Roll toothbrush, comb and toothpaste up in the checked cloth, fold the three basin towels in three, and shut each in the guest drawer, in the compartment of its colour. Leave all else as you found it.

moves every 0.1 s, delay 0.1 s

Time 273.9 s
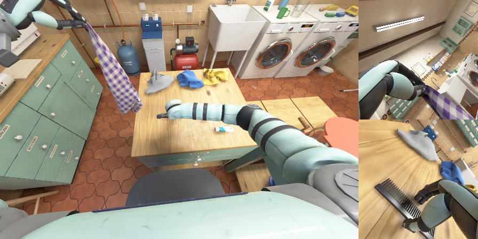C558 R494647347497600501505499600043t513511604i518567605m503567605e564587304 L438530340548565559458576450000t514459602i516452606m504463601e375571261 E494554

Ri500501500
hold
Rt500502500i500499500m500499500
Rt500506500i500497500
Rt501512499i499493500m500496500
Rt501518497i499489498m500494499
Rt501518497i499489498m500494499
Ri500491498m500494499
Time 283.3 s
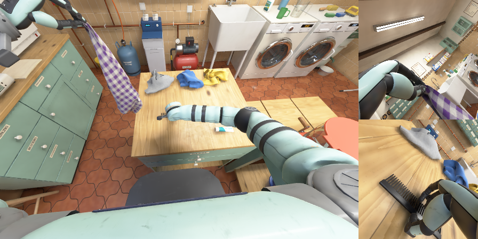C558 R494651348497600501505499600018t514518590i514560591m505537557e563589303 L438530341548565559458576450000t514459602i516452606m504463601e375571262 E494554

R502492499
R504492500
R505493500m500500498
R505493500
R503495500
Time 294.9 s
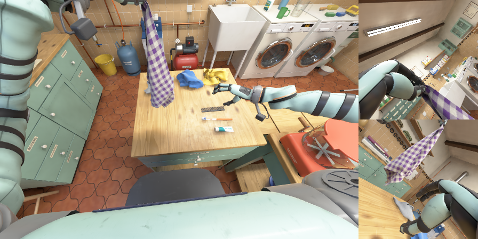C558 R548597333448581526432442546060t513503605i517576605m503576605e629544265 L477520341548565559458576450000t514459602i516452606m504463601e393558290 E494554

hold
hold
hold
hold
hold
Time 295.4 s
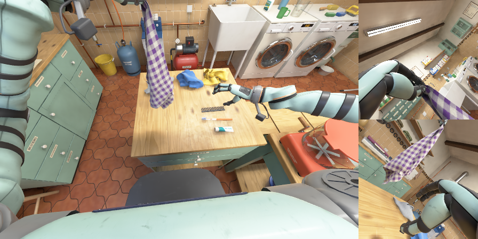C558 R548597333448581526432442546060t513503605i517576605m503576605e629544265 L477520341548565559458576450000t514459602i516452606m504463601e393558290 E494554

hold
hold
hold
hold
hold
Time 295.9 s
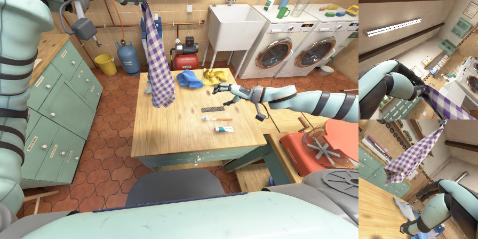C558 R548597333448581526432442546060t513503605i517576605m503576605e629544265 L477520341548565559458576450000t514459602i516452606m504463601e393558290 E494554

hold
hold
hold
hold
hold
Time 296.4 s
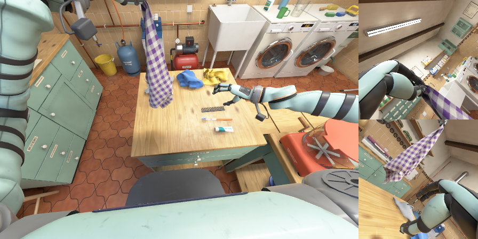C558 R548597333448581526432442546060t513503605i517576605m503576605e629544265 L477520341548565559458576450000t514459602i516452606m504463601e393558290 E494554

hold
hold
hold
hold
hold
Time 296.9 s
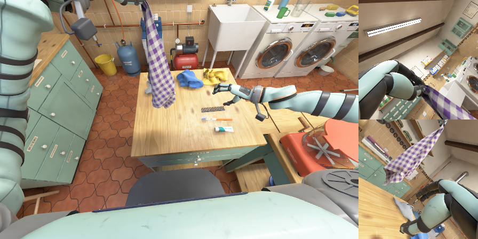C558 R548597333448581526432442546060t513503605i517576605m503576605e629544265 L477520341548565559458576450000t514459602i516452606m504463601e393558290 E494554

hold
hold
hold
hold
hold
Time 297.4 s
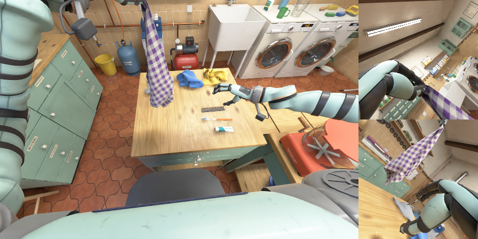C558 R548597333448581526432442546060t513503605i517576605m503576605e629544265 L477520341548565559458576450000t514459602i516452606m504463601e393558290 E494554

hold
hold
hold
hold
hold
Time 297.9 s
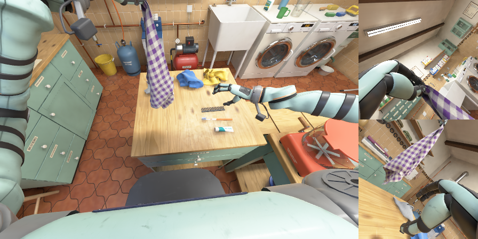C558 R548597333448581526432442546060t513503605i517576605m503576605e629544265 L477520341548565559458576450000t514459602i516452606m504463601e393558290 E494554

hold
R491500505500496499500t500501500i500498500m500498500
R483501512500492498500t500503500m500499500
R480502514499491498500t500508500i500496500m500497500
R481502514499491497500t500503500m500496500
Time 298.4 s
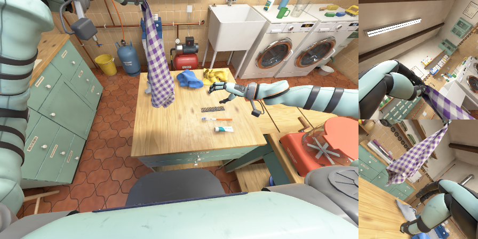C558 R544598338447582522428443540057t513505605i517574605m503575605e627545271 L477520341548565559458576450000t514459602i516452606m504463601e393558290 E494554

R481502513500491497500t500503500m500498500
R481502513499491498500m500498500
R480502513499492498500t500501500i500499500
R480502514500492497500t500506500i500496500m500498500
R480502514500491497500t500502500m500496500
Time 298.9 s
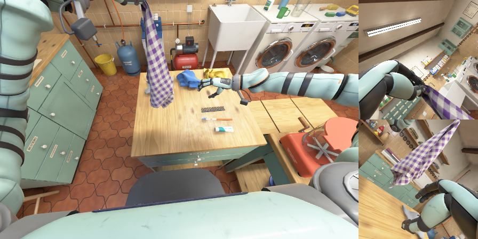C558 R533600346448585511420447528050t513509605i517571605m503572605e618545286 L477520341548565559458576450000t514459602i516452606m504463601e393558290 E494554

R481502513499492498500t500504500i500498500m500498500
R488500507500496499500t500499500i500499500m500498500
R496499501m500499500
hold
R501498498500500500500
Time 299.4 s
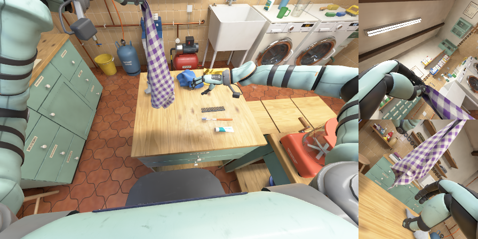C558 R527602351449586506416449520044t513511605i517568605m503569605e610546295 L477520340548565559458576450000t514459602i516452606m504463601e394558290 E494554

hold
hold
hold
hold
R499498499
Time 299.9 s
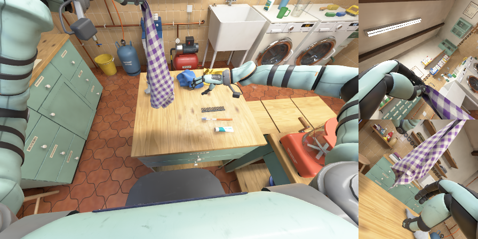C558 R528602351450586506416449520045t513511605i517568605m503569605e610546295 L477520341548565559458576450000t514459602i516452606m504463601e394558290 E494554

hold
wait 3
R497497498494503503500
R495496498489506506500
R495496498487507506500t500504500i500497500m500498500
R495496498486507506500t500501500i500498500
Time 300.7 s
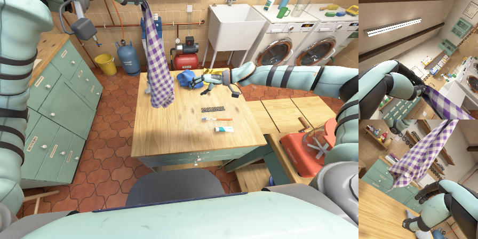C558 R526601350446584501420448529045t513511605i517568605m503569605e610547295 L477520341548565559458576450000t514459602i516452606m504463601e394558290 E494554

R495497498487507506500t500503500i500498500
R495497498487507506500t499500500m500499500
R495496498487507507500t499500500m500499500
R494496498487507507500t500501500
R495497498487507506500t501500500m500499500
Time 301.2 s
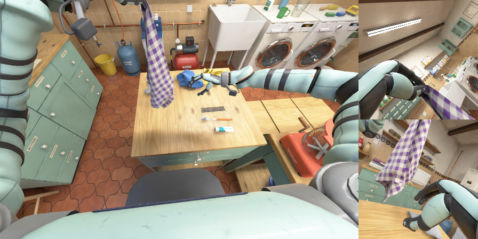C558 R523599349435575488432449553041t512513605i517566605m504567605e610549295 L477520341548565559458576450000t514459602i516452606m504463601e394558290 E494554

R496497498487507506500t500501500i500499500
R496497498487508506500m500499500
R495496497486508506500
R495496497487507507500i500499500m500499500
R495497498487507507500
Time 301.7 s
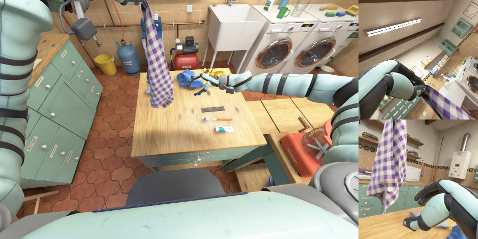C558 R520598347424562480447459574039t513514605i517565606m504565605e610551295 L477520341548565559458576450000t514459602i516452606m504463601e394558290 E494554

R495497498487507506500t500505499i500497499m500498499
R495497497487507506500t500502500i500498500m500498500
R495496497487507506500t500504500i500497500
R495496497487507506500t500499500i501500500
R495496497487507507500
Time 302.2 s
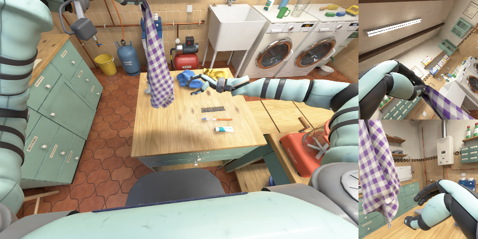C558 R516596346414546477462474589034t513516604i517563605m504563605e611555293 L477520341548565559458576450000t514459602i516452606m504463601e394558290 E494554

R495496497487507507500t500499500i501500500m500499500
R494496497487507506500
R494497497486507506500t500501500i500499500m500499500
R494497497486507506500t500504500i499498500m500498500
R494497497488507506500t500501500i499499500m500499500
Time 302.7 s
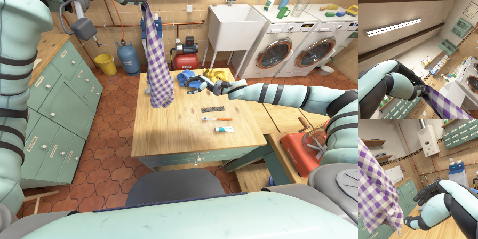C558 R512594345406529480477494597033t512516604i518562605m504562605e612559292 L477520341548565559458576450000t514459602i516452606m504463601e394558290 E494554

R488499496493505504500
R483500496
R480500496
R480501496
R482500496
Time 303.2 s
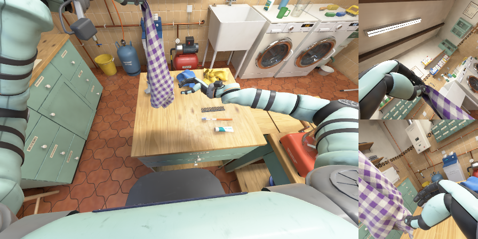C558 R505593344404521483484505599031t512517604i517561605m504561605e609569291 L477520341548565559458576450000t514459602i516452606m504463601e393558290 E494554

R484499496
R490499497
hold
hold
hold
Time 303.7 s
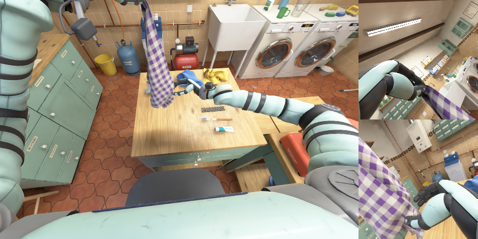C558 R498594343404521484484505599031t512517604i517561605m504561605e605574293 L477520341548565559458576450000t514459602i516452606m504463601e394558290 E494554

R497499498
R493500497
R492500496
R493500496
R493500497
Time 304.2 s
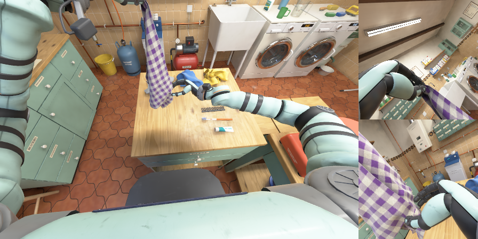C558 R496594342404521484484505599031t512517604i517561605m504561605e604576293 L477520341548565559458576450000t514459602i516452606m504463601e394558290 E494554

R493500497
hold
hold
R500499499
hold
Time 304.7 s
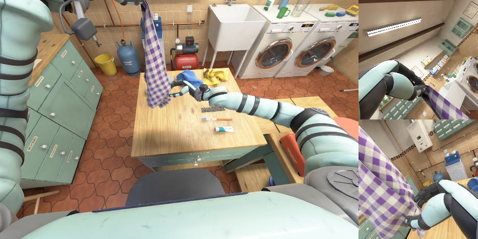C558 R493595342404521484484505599031t512517604i517561605m504561605e602579293 L477520341548565559458576450000t514459602i516452606m504463601e394558290 E494554

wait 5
R499499499
R499500499t501509498i500494499m500497499
R499500499t502519495i500488497m500494498
R499500499t502524493i500485496m500492498
R499500499t502519494i500488497m500492498
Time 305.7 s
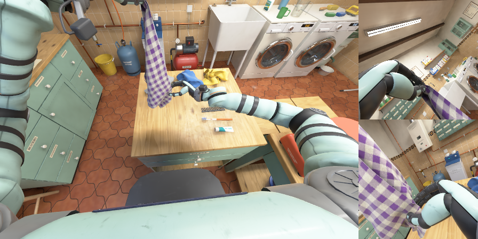C558 R493595342404521484484505599015t514528602i517554604m504557604e601579293 L477520341548565559458576450000t514459602i516452606m504463601e394558290 E494554

R499500499t501512496i500492498m500493499
Ri500493498m500494499
Rt501508497i499492497m500495499
Rt501509496i499490497m500495499
Rt501510496
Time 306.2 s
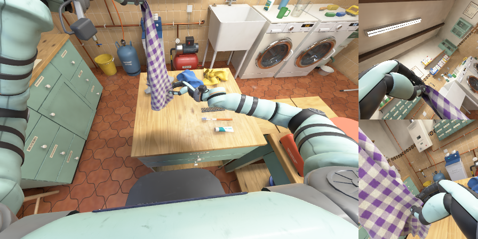C558 R493596342404521484484505599000t514537600i517549603m504550603e601580293 L477520341548565559458576450000t514459602i516452606m504463601e394558290 E494554

Rt501511496i500489497m500495499
Ri500489496
Rt501512495i500488496m500495499
Rt501513494i499487495m500494498
Rt501514494
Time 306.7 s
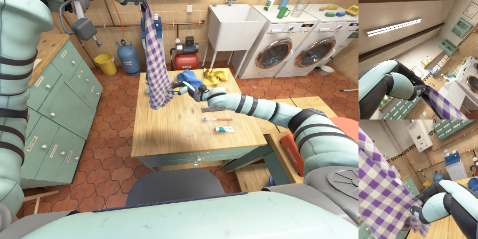C558 R493596342404521484484505599000t514537601i518548604m503549604e601580293 L477520341548565559458576450000t514459602i516452606m504463601e394558290 E494554

Ri499487495m501494498
hold
Rt502515493i500486494m501494497
Rm500493497
hold
hold
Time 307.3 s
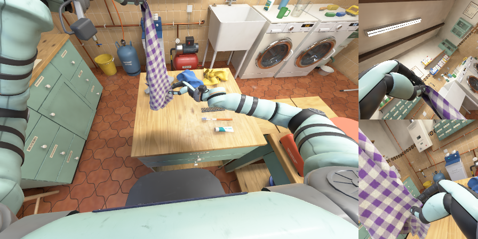C558 R493596342404521484484505599000t513537602i515548605m504547604e601580293 L477520341548565559458576450000t514459602i516452606m504463601e394558290 E494554

hold
Ri502485494
hold
Rt502516493
hold
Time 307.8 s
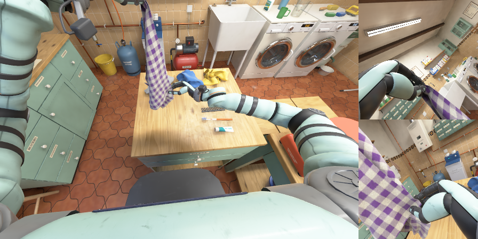C558 R493596342404521484484505599000t515536602i520547605m503548605e601580293 L477520341548565559458576450000t514459602i516452606m504463601e394558290 E494554

hold
Ri496486494m501492496
Rt500517492
hold
hold
B499500505
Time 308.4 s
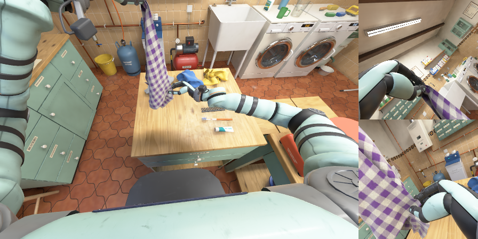C558 R493596342404521484484505599000t515537602i519548605m504548605e601580293 L477520341548565559458576450000t514459602i516452606m504463601e394558290 E494554

B496500516
B492500530
B489500543
B487501554
R499498498 B484501562
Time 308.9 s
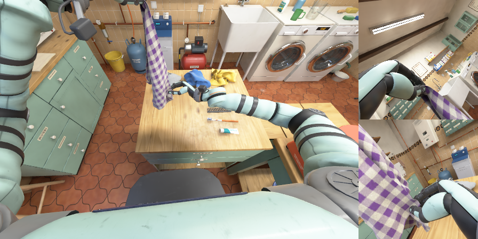C558 R493596341404521483484505599000t515537602i519548605m504548605e601580292 L477520340548566559458576450000t514459602i516452606m504463601e393558289 E494554

B482500568
B482500571
B482500571
B483500568
B485500561
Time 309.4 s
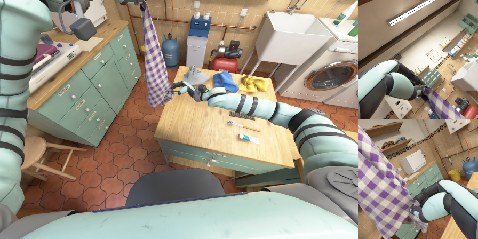C558 R493596342404521484484505599000t515537602i519548605m504548605e601580293 L477520340548565559458576450000t514459602i516452606m504463601e394558290 E494554

B487500552
B489500541
B493500528
B497500513
hold
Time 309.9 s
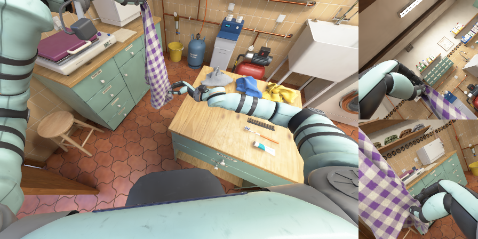C558 R493596342404521484484505599000t515536602i519547605m504548605e601580294 L477519341548565559458576450000t514459602i516452606m504463601e394558291 E494554

hold
hold
hold
hold
hold
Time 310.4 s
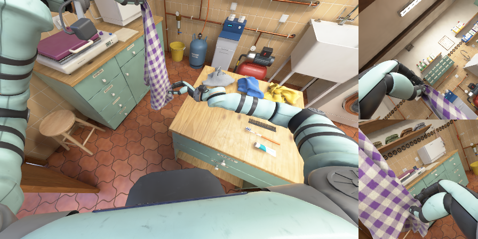C558 R493596342404521484484505599000t515536602i519547605m504548605e601580293 L477520341548565559458576450000t514459602i516452606m504463601e394558290 E494554

hold
hold
hold
hold
hold
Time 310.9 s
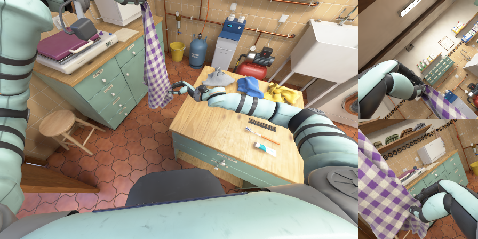C558 R493596342404521484484505599000t515536602i519547605m504548605e601580293 L477520341548565559458576450000t514459602i516452606m504463601e394558290 E494554

hold
hold
hold
hold
hold
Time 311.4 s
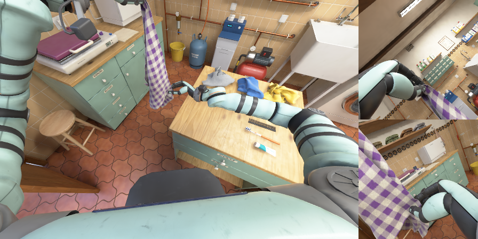C558 R493596342404521484484505599000t515536602i519547605m504548605e601580293 L477520341548565559458576450000t514459602i516452606m504463601e394558290 E494554

hold
hold
hold
hold
hold
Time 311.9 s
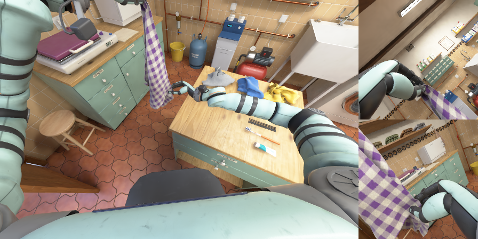C558 R493596342404521484484505599000t515536602i519547605m504548605e601580293 L477520341548565559458576450000t514459602i516452606m504463601e394558290 E494554

hold
hold
R509494509507501498500 L504504495500498500500
R518489519514502496500 L509510492499495501500
R523487521516502495500 L511512492498495501500
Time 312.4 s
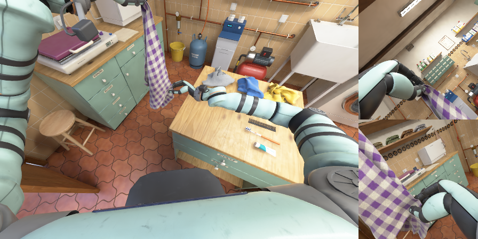C558 R494595344404523485485501599000t515536602i519547605m504548605e602579293 L478521340547565559459576449000t514459602i516452606m504463601e394558290 E494554

R524487521516502495500 L511512492498495501500
R524489520516502495500 L510512492498495501500
R523491519515503495500 L509512493498495501500
R522490520515503496500i498485493 L508512493499495502500
R523490521516502496500 L508511493499495502500
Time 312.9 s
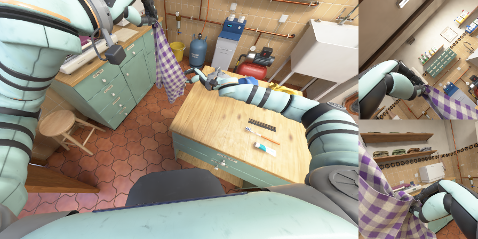C558 R507591356407536498487472595000t515536602i519547605m504548605e606572292 L483528336540568561463573442000t514459602i516452606m504463601e398560293 E494554

R523490520516502495500 L509511492498495501500
R522491519516502495500i495486494 L508512492498494501500
R521491519516502495500m500493497 L509512492498494501500
R520491519515502495500 L509511493498495501500
R513490515512500492500i499485493 L507514494498496501500
